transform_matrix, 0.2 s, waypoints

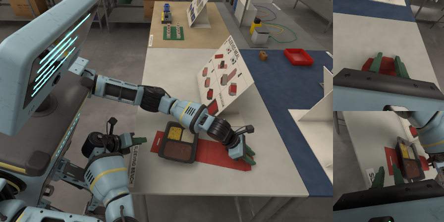R 357 129 910, 62 56 -55, 71 -10 70, 24. L 816 115 876, 76 -11 -64, -15 -99 0, 35. Base. Camera 499 -370 1593, -5 71 -70, 100 9 1
right matrix: -0.336 0.707 0.622 0.357 0.823 -0.101 0.559 0.129 0.458 0.700 -0.548 0.910; gripper: 0.024
left matrix: 0.633 -0.145 0.760 0.816 -0.093 -0.989 -0.112 0.115 0.768 0.000 -0.640 0.876; gripper: 0.035
base: 0.000 0.000 0.000

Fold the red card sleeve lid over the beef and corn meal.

right gripper: 0.023
left matrix: 0.634 -0.145 0.759 0.816 -0.092 -0.989 -0.112 0.115 0.767 0.002 -0.641 0.877; gripper: 0.031
base: -0.001 0.000 0.000
